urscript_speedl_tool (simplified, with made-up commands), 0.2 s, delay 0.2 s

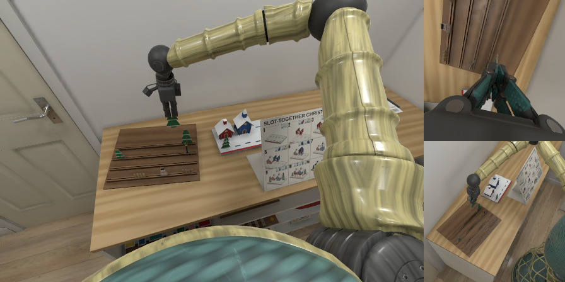R -168 532 628, -3 100 5, -14 -6 99, 2. Base. Head -24 49. Camera 741, 0 75 66, 100 0 0

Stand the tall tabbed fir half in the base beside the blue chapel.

speedl(in_tool([-0.225, 0.016, -0.072, -0.08, 0.00, -0.05]), a=5)
rq_move(255)
set_base([0.000, 0.000, 0.00])
set_head([0.00, 0.00])
